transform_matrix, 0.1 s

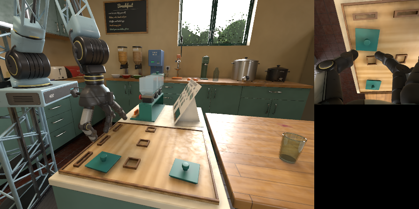R 476 -292 149, 0 0 -100, 38 92 0, 41, tips 0 -33 175, 30 125 157, 0 31 178, -30 125 157. Base. Camera 651 -780 394, 7 96 -28, 100 -7 1
matrix: -0.924 0.382 0.001 0.476 0.382 0.924 -0.003 -0.292 -0.002 -0.003 -1.000 0.149; gripper: 0.041; thumb: 0.000 -0.033 0.175; index: 0.030 0.125 0.157; middle: 0.000 0.031 0.178; ring: -0.030 0.125 0.157
base: 0.000 0.000 0.000

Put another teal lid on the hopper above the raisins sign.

matrix: -0.925 0.380 0.006 0.476 0.380 0.925 -0.006 -0.291 -0.008 -0.004 -1.000 0.107; thumb: 0.000 -0.034 0.175; ring: -0.030 0.124 0.157
